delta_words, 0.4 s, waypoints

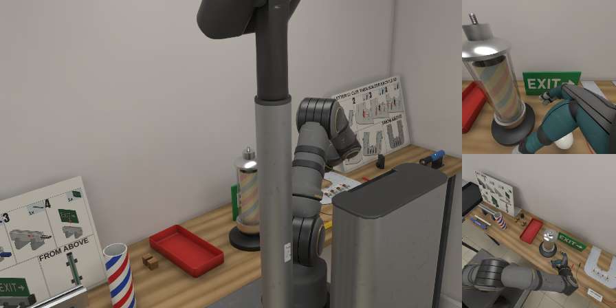R 133 669 1303, -60 72 -35, -34 17 93, 81, tips 13 -9 104, 18 89 104, 4 89 106. Base. Camera 831, -2 39 92, 100 6 0

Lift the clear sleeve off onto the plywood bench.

R left 17 up 57 near 9 tipaway 6 cw 30 tipleft 32t500499500i500500500m500501500 B500500500
